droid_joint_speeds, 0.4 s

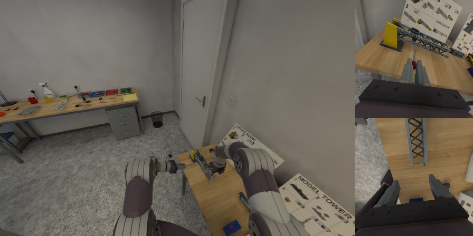R joints -22 52 9 80 0 39 154, 507 -4 177, 1 1 -100, 75 -67 0, 76. L joints 29 68 62 25 -89 -67 -140, 544 221 70, 61 -72 -34, -69 -69 21, 13. Torso joints 781. Base. Camera 24 38 914, 75 34 -57, 41 -91 0

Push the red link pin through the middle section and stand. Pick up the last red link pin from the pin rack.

[0.00, 0.00, 0.00, 0.00, 0.00, 0.00, 0.00, 0.19, -0.09, 0.20, -0.15, -0.10, 0.07, 0.04, 0.04, 1.00, 0.000, 0.000, 0.000, 0.000]
